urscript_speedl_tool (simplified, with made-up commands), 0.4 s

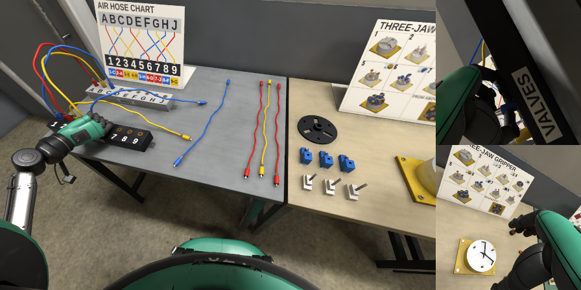R 519 51 127, 0 100 1, 58 -1 82, 96, tips 15 -12 123, 21 106 124, 4 106 125, -13 107 122, -28 104 102. L -422 416 401, -34 27 90, -94 -3 -34, 3, tips 18 -34 107, 22 -58 110, 7 -45 63, -10 -44 56, -22 -42 51. Base. Head 5 48. Camera 473, -1 82 58, 100 1 0

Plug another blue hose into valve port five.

right: speedl(in_tool([0.000, 0.000, 0.000, 0.00, 0.00, 0.00]), a=5)
right: rq_move(0)
right: set_thumb([0.000, 0.000, 0.000])
right: set_index([0.000, 0.000, 0.000])
right: set_middle([0.000, 0.000, 0.000])
right: set_ring([0.000, 0.000, 0.000])
right: set_little([0.000, 0.000, 0.000])
left: speedl(in_tool([0.000, 0.001, -0.005, 0.00, 0.00, 0.00]), a=5)
left: rq_move(231)
left: set_thumb([0.000, 0.018, 0.002])
left: set_index([-0.003, -0.020, 0.000])
left: set_middle([0.000, 0.001, 0.005])
left: set_ring([0.000, 0.003, 0.004])
left: set_little([0.001, 0.002, 0.003])
set_base([0.000, 0.000, 0.000])
set_head([0.00, 0.00])
